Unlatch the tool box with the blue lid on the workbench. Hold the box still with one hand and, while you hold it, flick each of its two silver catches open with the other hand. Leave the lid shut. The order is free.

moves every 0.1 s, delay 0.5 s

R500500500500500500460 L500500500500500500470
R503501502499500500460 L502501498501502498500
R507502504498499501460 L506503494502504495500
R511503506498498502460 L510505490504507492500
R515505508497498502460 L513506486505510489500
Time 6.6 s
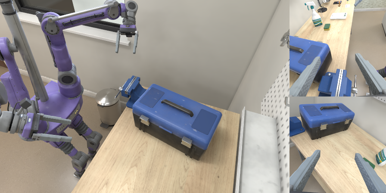C546 R433655348583553518530485406080e342622434 L478644459490553416401505515080e384619487

R518506510496498502466 L514507485506511488500
R518507511496498502500 L515507485506511487500
R518506510496498501500 L516507485506511487500
R517506510496498502500 L516508485506511487500
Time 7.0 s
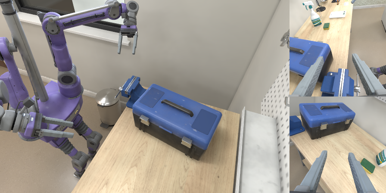C546 R435655350582554518531483406041e342622434 L479645457489556418402509519059e385619488

R517506510496498502500 L516508485506511487500
R517506510496498502500 L516508484506511487500
R518506510496498502500 L516508484506511487500
R518506510496498502500 L516508484506511487500
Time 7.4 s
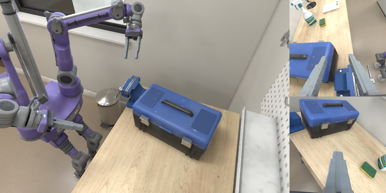C546 R443658354580558517535479409000e338621432 L486647451487565425410524537050e391620489

R518507510496498502500 L517508485506511487500
R517506510496499502500 L517507485506511487500
R517505509496498502500 L516506485506511487500
R517505509496498502500 L516506485506511487500
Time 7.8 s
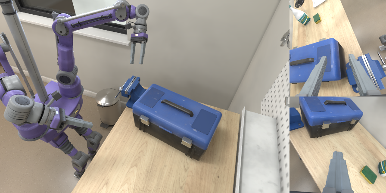C546 R451661358577561516538475411000e336621429 L492651444488574434424536554050e398622488

R517506509496498502500 L516507485505511487500
R517506510496498501500 L516507484505511487500
R517506511496498501500 L517506484506511487500
R518507511496498502500 L517506485506511486500
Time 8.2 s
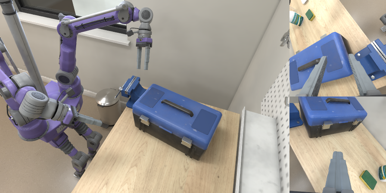C546 R458663363575565514541471414000e335620425 L500654437493582443442543569050e404624487

R518507510496498502500 L517507485506511486500
R518506510496498502500 L517507485506511487500
R518505510497498502500 L517506484506511487500
R518506509497498502500 L517506484506511487500
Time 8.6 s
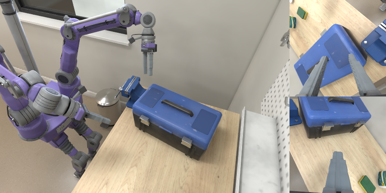C546 R466666367573567512545467417000e336619420 L507657430500587450464546581050e409626484

R517506508496498502500 L517506484506511487500
R517505509496498502500 L517506484506511487500
R518505509496498502500 L517506484506511487500
R518507509496498502500 L517506485506511487500
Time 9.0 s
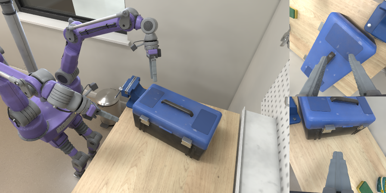C546 R474669371570570510548463421000e339619416 L514660424510590458488543589050e413628481

R518507509496498502500 L517506485506511487500
R517506509496498502500 L517506483506511487500
R517506509496498502500 L517505483506511487500
R518507509496498502500 L517505484506511487500
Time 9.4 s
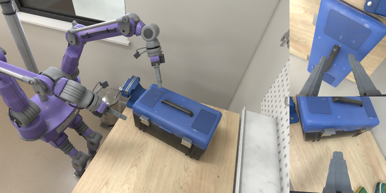C546 R482671375568573508552460424000e343619412 L522663416521591464512535593050e417630477

R518506510496498502500 L517506484505511487500
R518506510496498502500 L517506484505511487500
R515505509497498502500 L514505486505510489500
R511504506498498501500 L510504489504507492500
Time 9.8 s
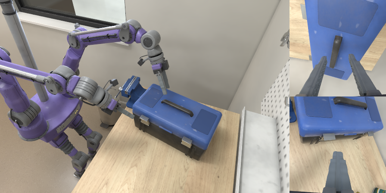C546 R489674379565576506556458428000e350619409 L529666409532589467533522592050e419632474

R507502503 L506502494502504495500
R503501501499500500500 L502500498
R500500501
L500500500500500500500
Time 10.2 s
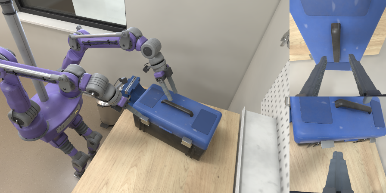C546 R497677383562578503559455433000e357620406 L536668403544584468551506586050e420634471

hold
R502505502 L503509498
R505512506 L507523495
R506514507 L507527495
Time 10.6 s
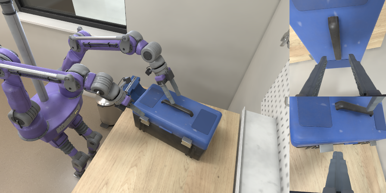C546 R500678384562579502560455434000e360621406 L539669400547582468555501583050e421635470

R504510505501500500500 L505521497500500500460
R502507503 L502512499501500500460
R501507503 L500505500501500500460
R502507503 L500502500500500500466
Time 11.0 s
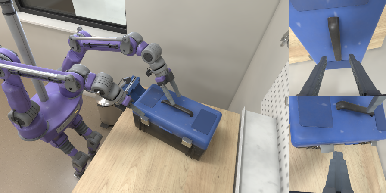C546 R500679385562579502560454434000e360621406 L539672400547582468556501583050e421635470

R502506502
R502506502 L501502500
R502506502
R501507501 L501503500
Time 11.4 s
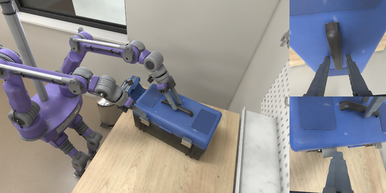C546 R502684387562578503560455434000e362621406 L541679398547582469556500583027e422636469

R500509501
R499509498
R497508494
R493509489
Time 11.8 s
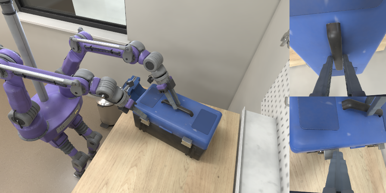C546 R502686388562578503560455434000e363622406 L541679398547582468556500583022e422635469

R491512484
R490517483
R491521484
R493527488
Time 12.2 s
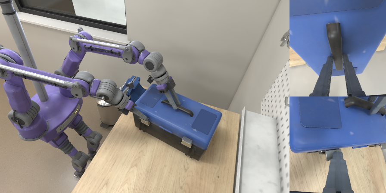C546 R502689388562578503560454434000e363622406 L541679398548582468556500583022e422635469

R497531494
R500524496
R502510494
R511498488499501500500
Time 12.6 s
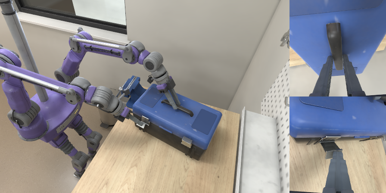C546 R497693381562578503560455434000e361621405 L541679398548582468556500583022e422636469

R525486483498502498500
R535478482498502497500
R542476483498502496500
R546476483497502496500
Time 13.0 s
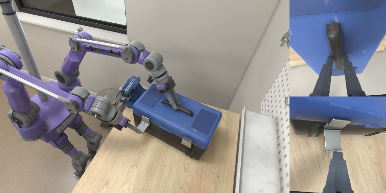C546 R495703377562578503560455434000e362622405 L541679398548582468556500583022e422635469

R549478482497502496500
R550481483498502496500
R550483484498502496500
R548488485497502496500
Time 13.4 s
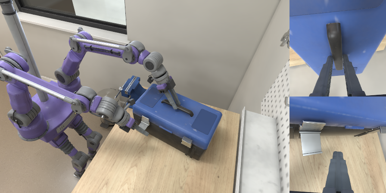C546 R507696370565576500557451434000e369624402 L541679398548582468556500583022e422635469

R547493486497502495500
R539499490497502495500
R528506494498502496500
R516510498
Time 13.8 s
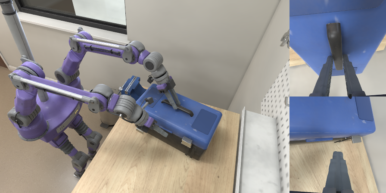C546 R528687363568573495553446434000e384631398 L541680398548582468555500583022e422635469

R507513500499501499500
R501511498
R497509494
R493511489
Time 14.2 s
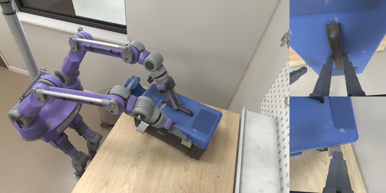C546 R546685358572569490548441435000e401645394 L541680398548582468555500583022e421635469

R491513485
R491517485
R492523485
R494528489
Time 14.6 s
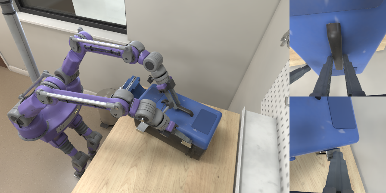C546 R548688357573567488545439435000e403647393 L541680398548582468555500583022e422635469

R498532495
R500525497 L500503499
R498511496 L500503499500501500538
R492496496 L500502498
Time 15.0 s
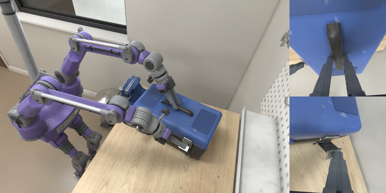C546 R544693350573567488545439435000e400645392 L541680398548582468555500583022e422635469

R486481499500500500540 L500501499
R478467502500500500540 L500499499
R471458504500500500540 L499496500
R471459504500500500540 L496489502
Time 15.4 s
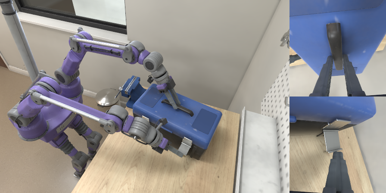C546 R542703347573567488546439435000e400645390 L541680399548582468555500584022e422635469

R476466504500500500532 L492479505
R485478502 L488468509
R494491501 L485460512
L484460511
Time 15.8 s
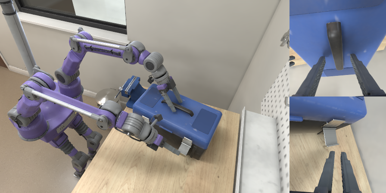C546 R534693347573567489546439435021e394640391 L542679398548582468556500583060e422635469

L485466509
L490478506
L496491503
hold
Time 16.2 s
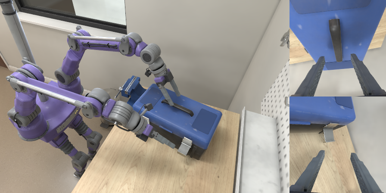C546 R526680348573567489546439435060e384632395 L537668401548582468556500583060e420634470

hold
hold
hold
hold
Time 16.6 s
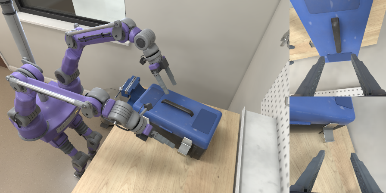C546 R526680348573567489546439435060e384632395 L532656404548582468556500583060e417631472

hold
hold
hold
hold
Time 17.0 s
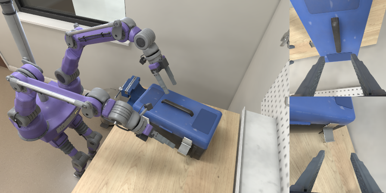C546 R526680348573567489546439435060e384632395 L532656404548582468556500583060e417631472

hold
hold
hold
hold
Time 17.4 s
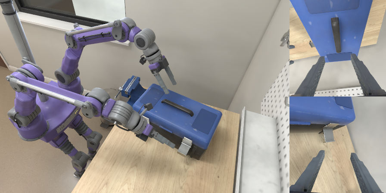C546 R526680348573567489546439435060e384632395 L532656404548582468556500583060e417631472

done
